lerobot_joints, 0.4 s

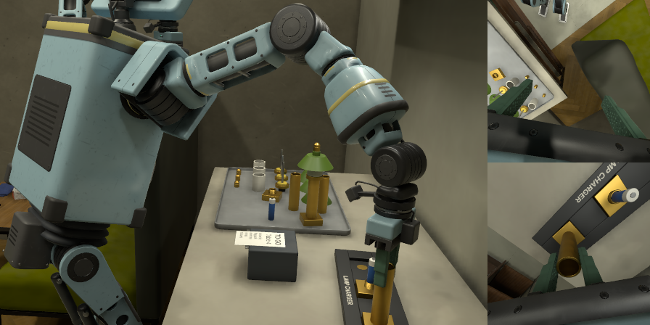R joints -23 133 -61 81 27 44 167, 200 -751 949, 0 -1 -100, 97 23 0, 32. L joints 3 139 37 119 138 -79 47, 354 249 1213, 0 0 -100, 0 100 0, 110. Torso joints 471. Base. Camera -516 -1195 1382, 62 73 -28, 77 -64 4
{"right_j1.pos": -23.4, "right_j2.pos": 132.5, "right_j3.pos": -61.5, "right_j4.pos": 80.9, "right_j5.pos": 26.7, "right_j6.pos": 44.3, "right_j7.pos": 166.8, "right_grip.pos": 29, "left_j1.pos": 3.2, "left_j2.pos": 138.9, "left_j3.pos": 36.8, "left_j4.pos": 118.8, "left_j5.pos": 137.6, "left_j6.pos": -78.7, "left_j7.pos": 46.6, "left_grip.pos": 100, "t1.pos": 471.5, "forward.pos": 0.0, "left.pos": 0.0, "turn_left.pos": 0.0}

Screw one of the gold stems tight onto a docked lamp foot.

{"right_j1.pos": -23.5, "right_j2.pos": 132.6, "right_j3.pos": -61.5, "right_j4.pos": 80.9, "right_j5.pos": 26.9, "right_j6.pos": 44.4, "right_j7.pos": 167.4, "right_grip.pos": 44, "left_j1.pos": 3.1, "left_j2.pos": 138.9, "left_j3.pos": 36.8, "left_j4.pos": 118.8, "left_j5.pos": 137.6, "left_j6.pos": -78.7, "left_j7.pos": 46.6, "left_grip.pos": 100, "t1.pos": 471.5, "forward.pos": 0.0, "left.pos": 0.2, "turn_left.pos": 0.0}
